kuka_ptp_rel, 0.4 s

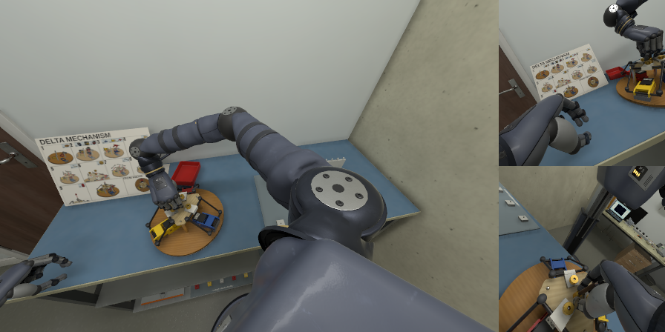R joints 83 31 -102 70 121 -95 -116, 493 -193 126, -5 -9 -99, -89 45 0, 3, tips 15 33 124, 16 59 126, 6 43 74, -10 41 66, -21 39 59. L joints 44 39 -51 74 106 -45 -40, 611 145 101, -1 -47 -88, -68 65 -34, 16, tips 15 -31 124, 24 -62 125, 6 -63 125, -10 -40 66, -21 -39 59. Torso joints 797. Base. Head -55 46. Camera 96 -66 660, 40 -58 -72, -82 -57 0

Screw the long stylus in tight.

R: PTP_REL {A1 -0.35, A2 11.04, A3 0.52, A4 9.09, A5 5.61, A6 19.74, A7 27.29}
R: GRIP(0.0)
R: SET_thumb({thumb_x 0.6, thumb_y 11.7, thumb_z -3.1})
R: SET_index({index_x 1.7, index_y -8.0, index_z -3.5})
R: SET_middle({middle_x 0.3, middle_y -0.2, middle_z -3.0})
R: SET_ring({ring_x -0.5, ring_y 0.0, ring_z -3.4})
R: SET_little({little_x 0.8, little_y 0.0, little_z -3.0})
L: PTP_REL {A1 -0.05, A2 0.03, A3 0.06, A4 -0.03, A5 0.09, A6 -0.04, A7 -0.12}
L: GRIP(16.7)
